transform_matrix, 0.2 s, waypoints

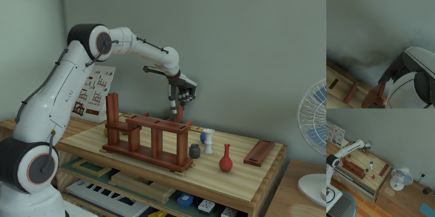R 852 23 99, 7 0 -100, 100 -1 7, 29, tips 22 32 176, 21 102 178, 9 62 94, -14 58 84, -30 58 76. Base. Camera -297 -606 475, 82 51 -28, 53 -85 0
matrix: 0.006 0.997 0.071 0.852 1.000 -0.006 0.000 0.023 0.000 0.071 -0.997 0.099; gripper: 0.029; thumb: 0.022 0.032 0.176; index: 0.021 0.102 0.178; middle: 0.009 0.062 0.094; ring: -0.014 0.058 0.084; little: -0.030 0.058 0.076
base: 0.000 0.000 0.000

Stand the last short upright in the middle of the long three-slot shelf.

matrix: 0.005 0.998 0.070 0.844 1.000 -0.005 -0.001 0.020 -0.001 0.070 -0.998 0.125; gripper: 0.014; thumb: 0.024 0.064 0.167; index: 0.026 0.068 0.168; middle: 0.009 0.063 0.090; ring: -0.014 0.059 0.081; little: -0.030 0.058 0.073
